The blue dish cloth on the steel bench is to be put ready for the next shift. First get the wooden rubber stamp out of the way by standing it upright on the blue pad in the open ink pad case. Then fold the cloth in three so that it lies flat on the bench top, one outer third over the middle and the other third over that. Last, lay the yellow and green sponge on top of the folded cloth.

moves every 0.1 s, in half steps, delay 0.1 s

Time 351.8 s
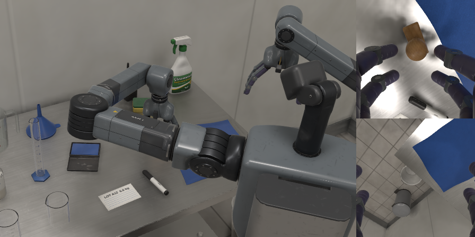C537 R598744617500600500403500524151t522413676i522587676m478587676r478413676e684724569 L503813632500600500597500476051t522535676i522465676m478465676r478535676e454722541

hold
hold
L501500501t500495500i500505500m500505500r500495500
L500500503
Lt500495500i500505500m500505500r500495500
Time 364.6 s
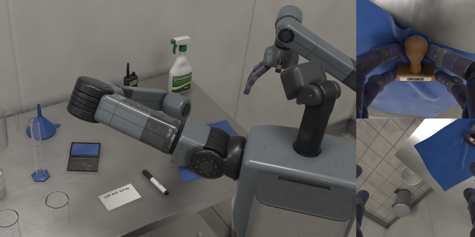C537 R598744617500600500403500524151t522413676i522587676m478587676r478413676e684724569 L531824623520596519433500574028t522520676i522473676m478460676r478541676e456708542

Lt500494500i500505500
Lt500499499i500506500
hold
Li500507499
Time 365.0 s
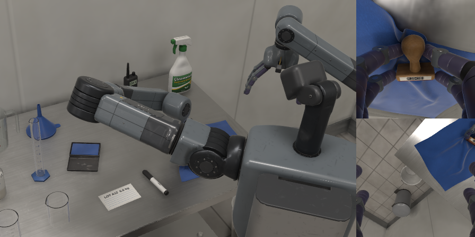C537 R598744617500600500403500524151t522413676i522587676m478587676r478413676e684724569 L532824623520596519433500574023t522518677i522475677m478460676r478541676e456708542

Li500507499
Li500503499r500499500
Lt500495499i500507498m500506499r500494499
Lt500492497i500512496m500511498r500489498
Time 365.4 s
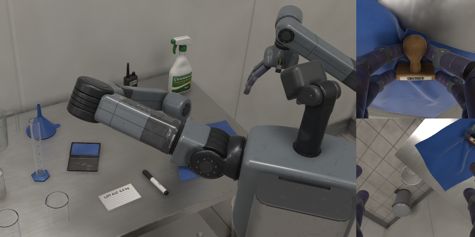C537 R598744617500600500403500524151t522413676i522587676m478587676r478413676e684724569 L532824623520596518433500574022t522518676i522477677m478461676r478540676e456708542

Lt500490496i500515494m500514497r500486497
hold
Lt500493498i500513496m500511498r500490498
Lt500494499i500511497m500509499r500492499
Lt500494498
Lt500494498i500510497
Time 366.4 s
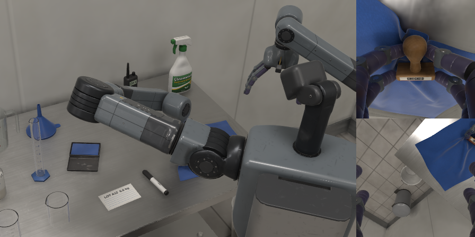C537 R598744617500600500403500524151t522413676i522587676m478587676r478413676e684724569 L531824623520596519433500574028t522524676i522476676m478461676r478540676e456708542

Lt500515499i500485500r500507500
Lt500505500i500493500m500497500r500503500
Lt500501500
Lt500499500
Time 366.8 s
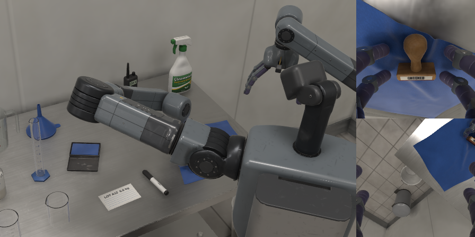C537 R598744617500600500403500524151t522413676i522587676m478587676r478413676e684724569 L531824623520596519433500574079t522549676i522451676m478451676r478549676e456708542

hold
hold
Li500499500
hold
Li500498500
hold
Li500499500
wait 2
L499498499499496501500i500501500
L497496494497494503500
L496496493497494503500
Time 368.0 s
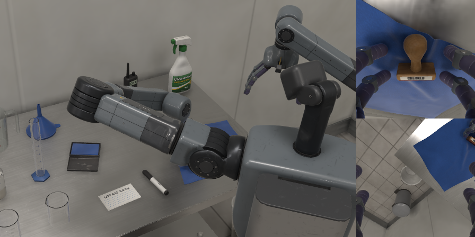C537 R598744617500600500403500524151t522413676i522587676m478587676r478413676e684724569 L531824622519596518431500573079t522549676i522450676m478451676r478549676e456708542

L496498493497494503500
L497498494497496503500
hold
hold
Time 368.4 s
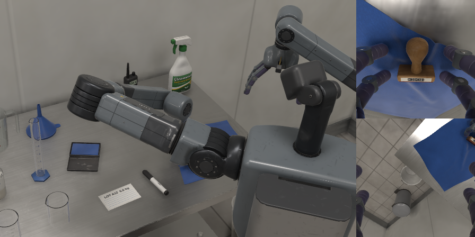C537 R598744617500600500403500524151t522413676i522587676m478587676r478413676e684724569 L530823621517597517429500570079t522549676i522451676m478451676r478549676e456707542

L503502503497500503500t500496500i500504500m500504500r500496500
L504502504496502504500t500495500i500505500m500505500r500495500
L503502503497500503500t500495500i500505500m500505500r500495500
Lt500495500i500505500m500505500r500495500
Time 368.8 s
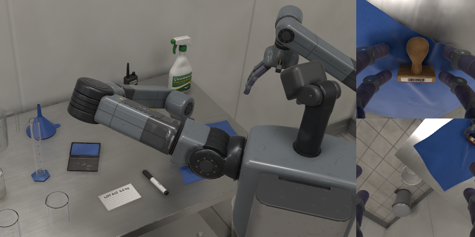C537 R598744617500600500403500524151t522413676i522587676m478587676r478413676e684724569 L531824622515598515429500571071t522545676i522454676m478454676r478545676e456711543

Lt500495500i500505500m500505500r500495500
L500498500t500495500i500505500m500505500r500495500
Lt500495500i500505500m500505500r500495500
Lt500495500i500505500m500505500r500495500
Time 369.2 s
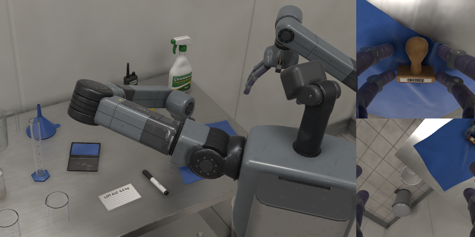C537 R598744617500600500403500524151t522413676i522587676m478587676r478413676e684724569 L531824622515598515429500570060t522539676i522460676m478460676r478540676e456711543

Lt500495500i500505500m500501500r500499500
Lt500495500i500505500r500501500
Lt500495500i500505500
Lt500495500i500505500
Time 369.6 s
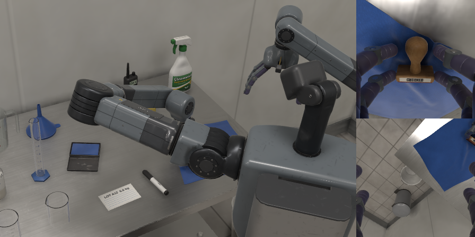C537 R598744617500600500403500524151t522413676i522587676m478587676r478413676e684724569 L531824622515598515429500570047t522532676i522466676m478460676r478540676e456711543

Lt500495500i500505500
Lt500495500i500505500
Lt500495500i500505500
Lt500495500i500505500
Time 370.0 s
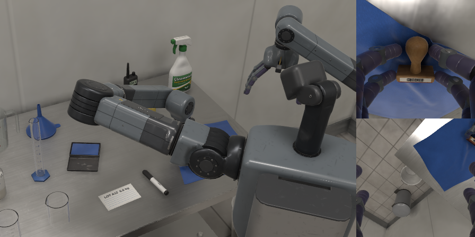C537 R598744617500600500403500524151t522413676i522587676m478587676r478413676e684724569 L531824622515598515429500570035t522526676i522472676m478460676r478540676e456711543

Lt500495500i500505500
Lt500495500i500505500
Lt500499500i500505500
Lt500497499i500504499m500505499r500496499
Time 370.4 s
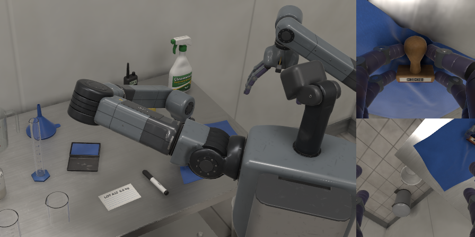C537 R598744617500600500403500524151t522413676i522587676m478587676r478413676e684724569 L531824622515598515429500570026t522522676i522477677m478460676r478540676e456711543

Lt500493498i500509497m500510499r500490499
Lt500490496i500513495m500514497r500486497
Li500513495m500514497r500486497
hold
Lt500491497
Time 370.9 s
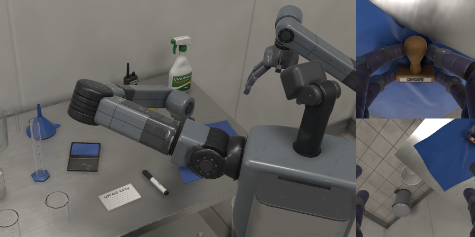C537 R598744617500600500403500524151t522413676i522587676m478587676r478413676e684724569 L531824622515598515429500570023t522520676i522478676m478462676r478538676e456711543

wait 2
L500492500
L500484500
L503476500
L504474499
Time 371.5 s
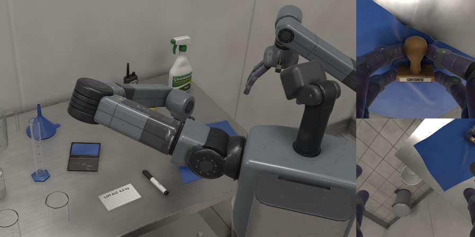C537 R598744617500600500403500524151t522413676i522587676m478587676r478413676e684724569 L531821622515598515429500570023t522520676i522478676m478462676r478538676e456709543

L501472499
L500472500
L500476500
L500482500
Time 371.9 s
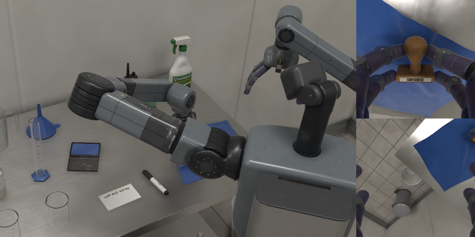C537 R598744617500600500403500524151t522413676i522587676m478587676r478413676e684724569 L531815622515598515429500570023t522520676i522478676m478462676r478538676e457704542

L501490499
hold
hold
hold
L494482500
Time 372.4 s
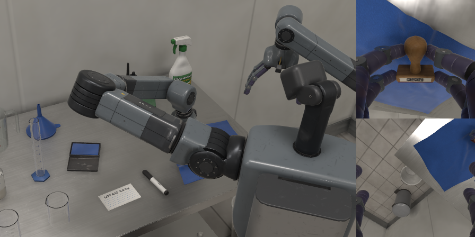C537 R598744617500600500403500524151t522413676i522587676m478587676r478413676e684724569 L531814622515598515429500570023t522520676i522478676m478462676r478538676e457703541

L490462499
L486450497
L484444499
L483440500
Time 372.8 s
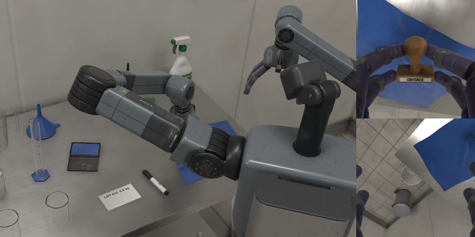C537 R598744617500600500403500524151t522413676i522587676m478587676r478413676e684724569 L528805621515598515429500570023t522520676i522478676m478462676r478538676e458695536

L482440499
L484448499
L489460497
L494478497
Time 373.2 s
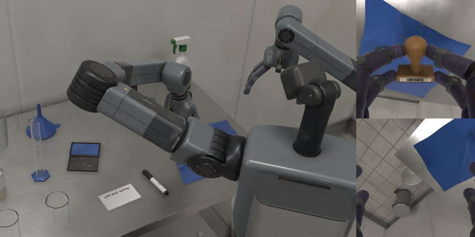C537 R598744617500600500403500524151t522413676i522587676m478587676r478413676e684724569 L525793621515598515429500570023t522520676i522478676m478462676r478538676e459689529

hold
hold
hold
hold
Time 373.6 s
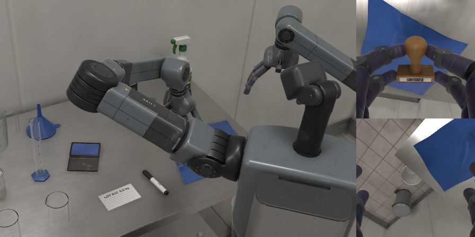C537 R598744617500600500403500524151t522413676i522587676m478587676r478413676e684724569 L525791621515598515429500570023t522520676i522478676m478462676r478538676e459688529

L503504503501506499500
L504508507506510497500
L504510510507514496500
L506512511508516494500
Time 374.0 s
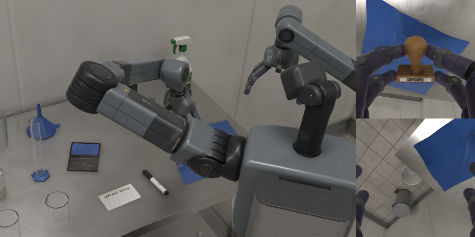C537 R598744617500600500403500524151t522413676i522587676m478587676r478413676e684724569 L525792622517597517433499574023t522520676i522478676m478462676r478538676e458691529

L504514513511516494500
L504514513513518496500
L506512514514518497500
L504512516514518497500
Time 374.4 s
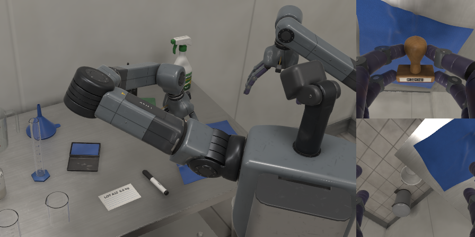C537 R598744617500600500403500524151t522413676i522587676m478587676r478413676e684724569 L526795625523595522444495582023t522520676i522478676m478462676r478538676e457694529

L502512516514516497500
L500512514516516498500
L499512513517516500500
L497510511517516500500
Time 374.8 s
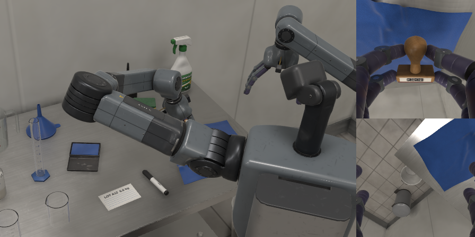C537 R598744617500600500403500524151t522413676i522587676m478587676r478413676e684724569 L527798629528592529455486588023t522520676i522478676m478462676r478538676e456697527

L496510513517514500500
L494510514518514501500
L492510514517514503500
L489508514516514504500
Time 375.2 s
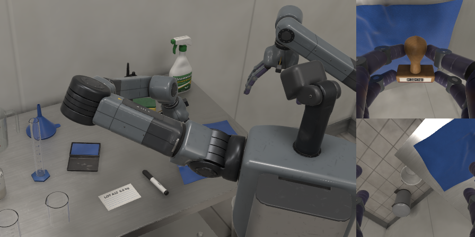C537 R598744617500600500403500524151t522413676i522587676m478587676r478413676e684724569 L526800633531587537466474590023t522520676i522478676m478462676r478538676e455698526

L489508514517512506500
L487510513517512506500
L486510514518512507500
L485508516518510507500
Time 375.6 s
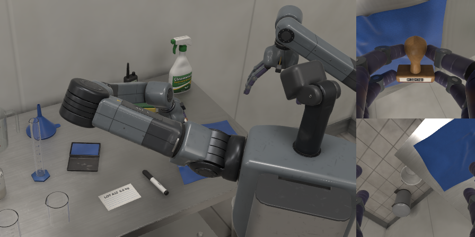C537 R598744617500600500403500524151t522413676i522587676m478587676r478413676e684724569 L523803636532583545476461589023t522520676i522478676m478462676r478538676e454699525

L483508511517510508500
L480508511518510510500
L479506513518508510500
L477506512517508511500
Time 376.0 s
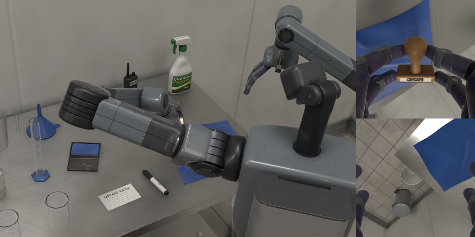C537 R598744617500600500403500524151t522413676i522587676m478587676r478413676e684724569 L519804640531579554486448584023t522520676i522478676m478462676r478538676e454700524

L476506510517508514500
L473506507517508514500
L472506506516506515500
L470506507516506515500
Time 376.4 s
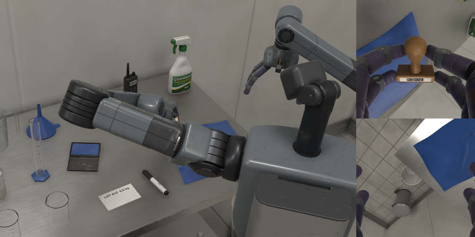C537 R598744617500600500403500524151t522413676i522587676m478587676r478413676e684724569 L513806642526574562497436577023t522520676i522478676m478462676r478538676e455697524

L470506507514506517500e504490504
L469506506514506517500
L466504506513506518500e491518483
L463504506513504521500
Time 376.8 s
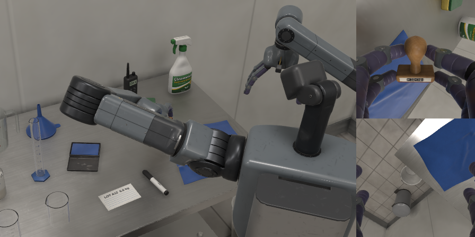C537 R598744617500600500403500524151t522413676i522587676m478587676r478413676e684724569 L506807644521569569510428569023t522520676i522478676m478462676r478538676e455697522

L462502505513502521500
L460504503513504521500
L460504500513504524500
L460504498512502525500
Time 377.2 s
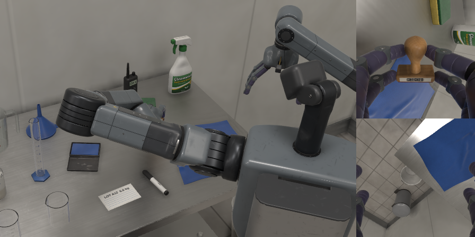C537 R598744617500600500403500524151t522413676i522587676m478587676r478413676e684724569 L497808645513564576524424560023t522520676i522478676m478462676r478538676e452703517

L459502496512500525500
L458502495509502525500
L455502495509502525500
L456502493509500528500
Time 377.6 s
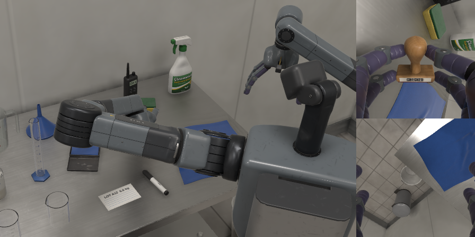C537 R598744617500600500403500524151t522413676i522587676m478587676r478413676e684724569 L487808645502559580540426554022t522520676i522478676m478462676r478538676e452707512

L456500491509500528500
L455500489507500527500e498518473
L472500492503500517500
L491498497
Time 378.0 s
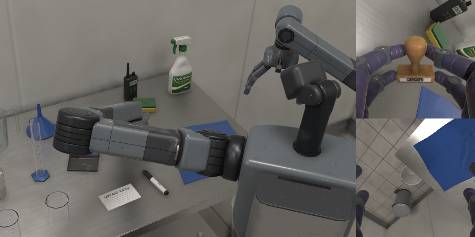C537 R598744617500600500403500524151t522413676i522587676m478587676r478413676e684724569 L478809643493554584553431549022t522520676i522478676m478462676r478538676e451710507

hold
hold
hold
hold
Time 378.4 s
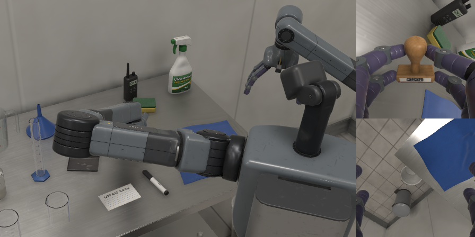C537 R598744617500600500403500524151t522413676i522587676m478587676r478413676e684724569 L477809643491554584555432549022t522520676i522478676m478462676r478538676e451710507

R500502500
R500506500e500506500 Le500508494
R501510499e500510500 Le500510492
R501510499e500512500 L500498500501500501500e503506494
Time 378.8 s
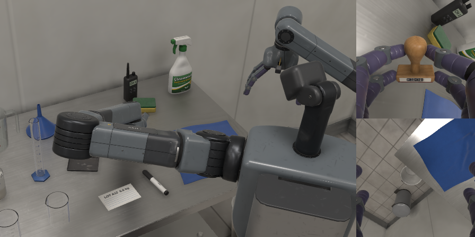C537 R598746617500600500403500524151t522413676i522587676m478587676r478413676e684725569 L477809643491554584555433549022t522520676i522478676m478462676r478538676e451711506

R500512500
R500514500e500516500 Le503506494
R500516500e500518500 Le503508491
R501520499e500522500 Le503510491
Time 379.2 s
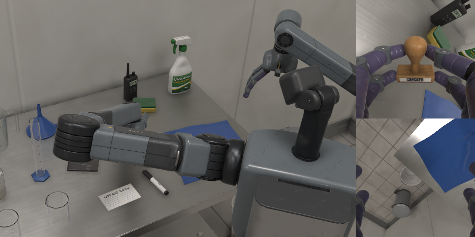C537 R598749617500600500403500524151t522413676i522587676m478587676r478413676e684728569 L477809643491554584555433549022t522520676i522478676m478462676r478538676e452712505

R501520499e500522500 Le504508493
R500524500e500524500 L500498500e504508493
R500524500e500524500 Le506508491
R500526500e500526500 Le506508491
